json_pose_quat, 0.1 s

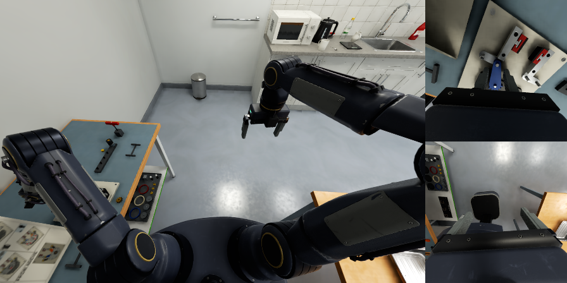R 394 -206 370, 0 0 -100, 0 -100 0, 110. L 304 601 32, 0 -1 -100, 97 25 0, 33. Base. Camera 48 -5 774, 62 -5 -78, -8 -100 0
{"right": {"position": [0.394, -0.206, 0.370], "rotation": [0.000, 1.000, 0.000, -0.001], "gripper": 0.110}, "left": {"position": [0.304, 0.601, 0.032], "rotation": [0.002, 0.611, 0.792, -0.004], "gripper": 0.033}, "base": [0.000, 0.000, 0.000]}

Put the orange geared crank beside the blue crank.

{"left": {"position": [0.300, 0.600, 0.046], "rotation": [0.003, 0.612, 0.791, -0.002]}}
